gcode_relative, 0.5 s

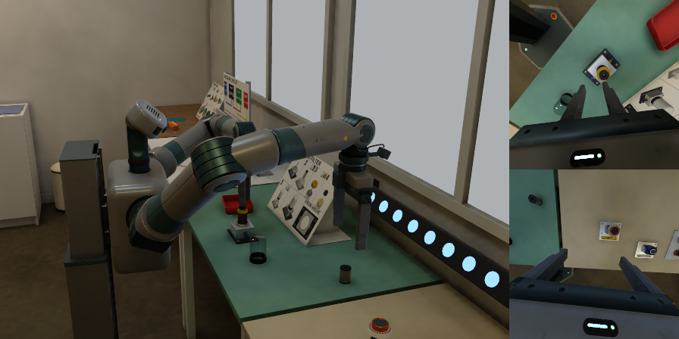R 540 -480 338, 0 0 -100, 0 -100 0, 128. L 431 218 170, 0 0 -100, 53 85 -1, 42. Base. Camera 39 -1575 890, 22 92 -31, 97 -23 0

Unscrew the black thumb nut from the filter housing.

T1 G91 G1 X-0.2 Y0.8 Z0.4
T2 G91 G1 X-0.8 Y16.6 Z-34.3 A-0.1 B0.3 C-14.2 S41.5
